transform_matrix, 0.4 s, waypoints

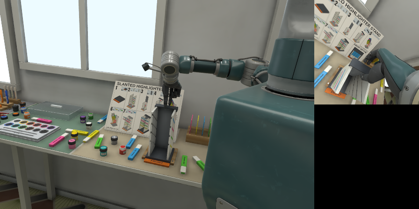R 563 -344 254, 0 0 -100, 49 -87 0, 38, tips 15 20 125, 24 73 126, 7 73 126, -10 40 64, -21 39 58. Base. Camera 0 347 542, 63 -71 -32, -72 -69 8
matrix: 0.871 0.491 -0.002 0.563 0.491 -0.871 0.003 -0.344 0.000 -0.003 -1.000 0.254; gripper: 0.038; thumb: 0.015 0.020 0.125; index: 0.024 0.073 0.126; middle: 0.007 0.073 0.126; ring: -0.010 0.040 0.064; little: -0.021 0.039 0.058
base: 0.000 0.000 0.000

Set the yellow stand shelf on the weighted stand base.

matrix: 0.674 0.738 -0.016 0.559 0.737 -0.674 -0.052 -0.383 -0.049 0.023 -0.999 0.286; gripper: 0.020; thumb: 0.015 0.031 0.125; index: 0.024 0.062 0.126; middle: 0.007 0.062 0.126; ring: -0.010 0.040 0.066; little: -0.021 0.039 0.059
